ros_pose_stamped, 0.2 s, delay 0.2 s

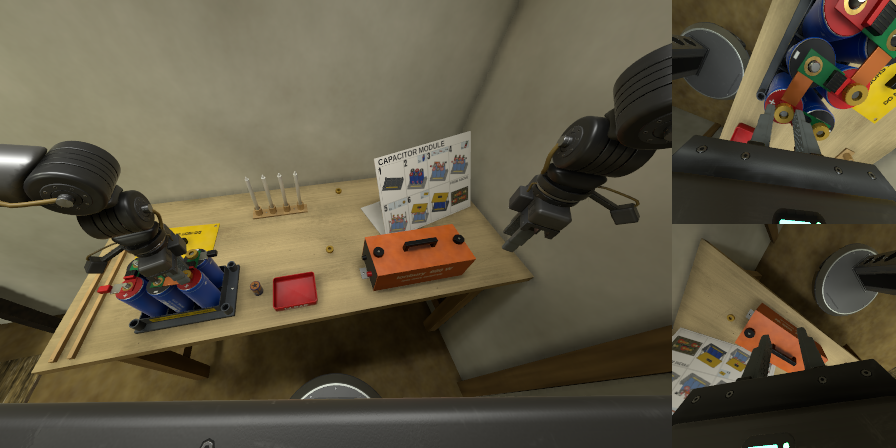R 406 -369 299, 0 0 -100, -87 49 0, 37. L 390 365 188, 0 0 -100, 90 45 0, 26. Base. Camera 128 0 674, 65 -1 -76, -1 -100 0
right_pose: {position: {x: 0.4056, y: -0.3690, z: 0.2990}, orientation: {x: 0.503, y: -0.864, z: 0.001, w: 0.001}}
right_gripper: {position: 0.0365}
left_pose: {position: {x: 0.3899, y: 0.3648, z: 0.1876}, orientation: {x: -0.527, y: -0.850, z: -0.002, w: 0.001}}
left_gripper: {position: 0.0264}
base: {forward: 0.0000, left: 0.0000, turn_left: 0.000}

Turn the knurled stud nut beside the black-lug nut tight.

right_pose: {position: {x: 0.4053, y: -0.3693, z: 0.2990}, orientation: {x: 0.503, y: -0.864, z: 0.001, w: 0.001}}
left_pose: {position: {x: 0.3900, y: 0.3648, z: 0.1874}, orientation: {x: -0.552, y: -0.834, z: -0.004, w: -0.001}}
left_gripper: {position: 0.0004}
base: {forward: 0.0000, left: 0.0000, turn_left: -0.001}
